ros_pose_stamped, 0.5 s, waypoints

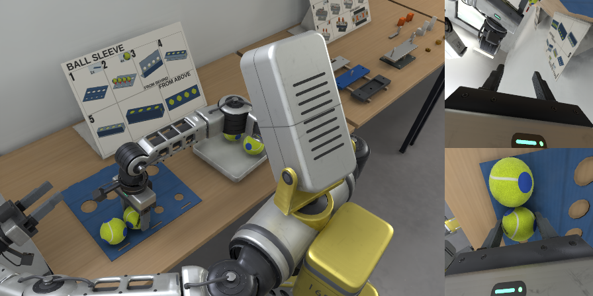R 411 138 34, 1 7 -100, 100 -7 0, 64. L 520 275 170, -5 -97 23, 93 -12 -34, 60. Base. Camera -110 495 899, 42 -57 -70, -77 -64 6
right_pose: {position: {x: 0.4107, y: 0.1381, z: 0.0340}, orientation: {x: -0.729, y: -0.683, z: -0.026, w: 0.023}}
right_gripper: {position: 0.0643}
left_pose: {position: {x: 0.5199, y: 0.2748, z: 0.1703}, orientation: {x: 0.367, y: 0.502, z: -0.654, w: 0.431}}
left_gripper: {position: 0.0600}
base: {forward: 0.0000, left: 0.0000, turn_left: 0.000}

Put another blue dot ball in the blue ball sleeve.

right_pose: {position: {x: 0.4099, y: 0.1379, z: 0.0335}, orientation: {x: -0.729, y: -0.683, z: -0.026, w: 0.023}}
right_gripper: {position: 0.0793}
left_pose: {position: {x: 0.5192, y: 0.2750, z: 0.1707}, orientation: {x: 0.367, y: 0.502, z: -0.654, w: 0.431}}
base: {forward: -0.0004, left: 0.0000, turn_left: 0.000}
